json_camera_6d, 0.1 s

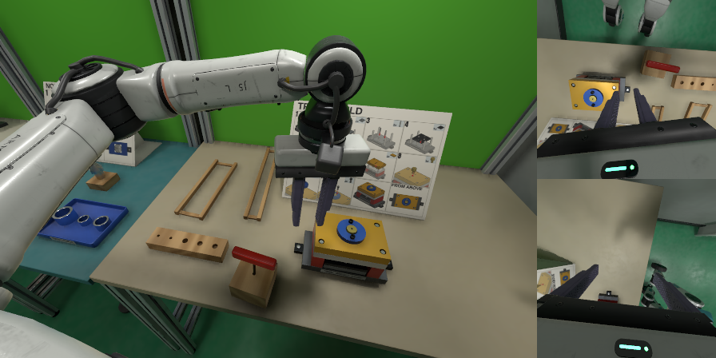R 470 106 307, 0 77 64, -22 63 -75, 128. L 75 73 415, 1 76 65, -100 1 -1, 34. Base. Camera 502, 0 -77 -64
{"right": {"position": [0.470, 0.106, 0.307], "rotation": [0.976, 0.142, -0.166, -0.218, 0.626, -0.749], "gripper": 0.128}, "left": {"position": [0.075, 0.073, 0.415], "rotation": [0.014, 0.648, -0.761, -1.000, 0.014, -0.007], "gripper": 0.034}, "base": [0.000, 0.000, 0.000]}

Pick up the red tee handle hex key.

{"right": {"position": [0.470, 0.105, 0.307], "rotation": [0.976, 0.141, -0.166, -0.218, 0.626, -0.749], "gripper": 0.128}, "left": {"position": [0.048, 0.082, 0.407], "rotation": [0.322, 0.608, -0.726, -0.947, 0.207, -0.246], "gripper": 0.037}, "base": [0.000, 0.000, 0.000]}
